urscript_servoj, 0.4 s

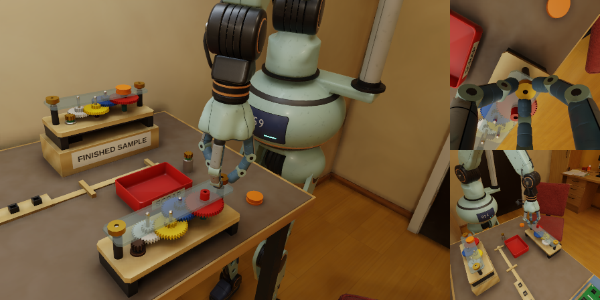R joints -16 33 107 -3 35 -62, 456 132 108, -1 0 -100, 16 99 0, 19, tips 0 -17 146, 16 9 146, -16 8 146. Torso joints 305. Base. Camera 902 434 452, -73 -49 -48, -60 80 10
servoj([-0.2762, 0.5754, 1.8645, -0.0515, 0.6122, -1.0882])
rq_move(220)
set_thumb([0.000, -0.017, 0.146])
set_index([0.016, 0.009, 0.146])
set_middle([-0.016, 0.008, 0.146])
set_torso([0.305])
set_base([0.000, 0.000, 0.0000])

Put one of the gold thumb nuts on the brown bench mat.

servoj([-0.2785, 0.5727, 1.8685, -0.0544, 0.6104, -2.0422])
rq_move(247)
set_thumb([0.000, -0.007, 0.141])
set_index([0.004, 0.000, 0.140])
set_middle([-0.003, 0.004, 0.140])
